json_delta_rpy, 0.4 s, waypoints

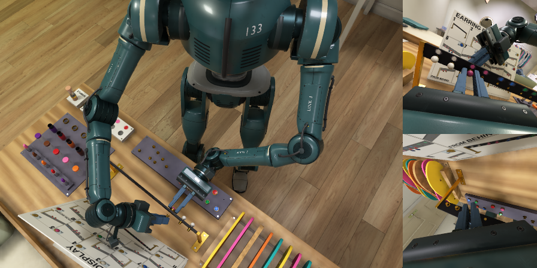R 514 -127 117, -20 65 -74, -39 -74 -54, 6. L 470 -101 114, 88 -48 0, -47 -86 21, 16. Base. Camera 698 47 1037, -47 -10 -88, -17 99 -3

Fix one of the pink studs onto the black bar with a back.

{"right": {"position": {"x": -4.4, "y": 2.5, "z": 0.4}, "grip": 0.06}, "left": {"position": {"x": 4.5, "y": -2.3, "z": 0.0}, "rotation": {"roll": 0.0, "pitch": 0.0, "yaw": 0.1}, "grip": 0.00}, "base": {"forward": 0.0, "left": 0.1, "turn_left": 0.0}}
